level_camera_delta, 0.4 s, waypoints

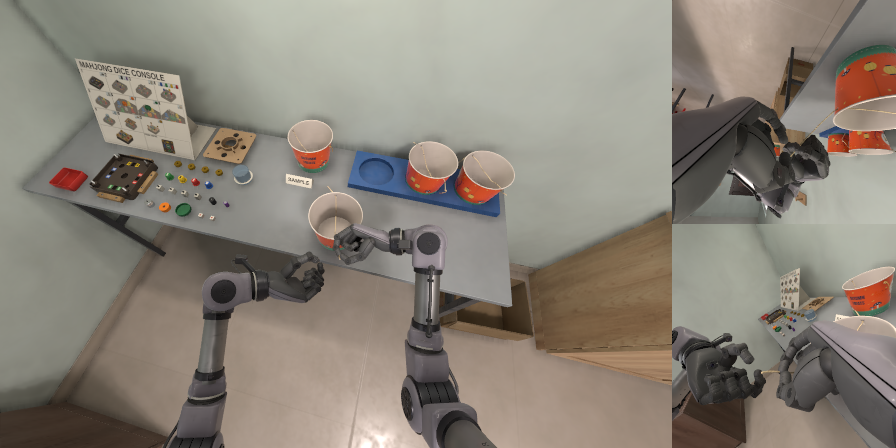R 3 597 224, -75 44 -49, -55 1 84, 0, tips 15 42 109, 21 49 110, 5 44 64, -12 42 57, -28 39 52. L -34 578 205, 80 -13 58, -40 -84 37, 4, tips 16 -33 109, 22 -60 110, 5 -43 74, -11 -40 66, -27 -38 59. Base. Head 0 62. Camera 1596, 0 88 47, 100 0 0

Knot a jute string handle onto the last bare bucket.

R507498503501494497500t502506497i500495497m500500500r500500501l500500500 L497519511570524536500t500501500i500499500m500500500r500501500l500500500 B500501500
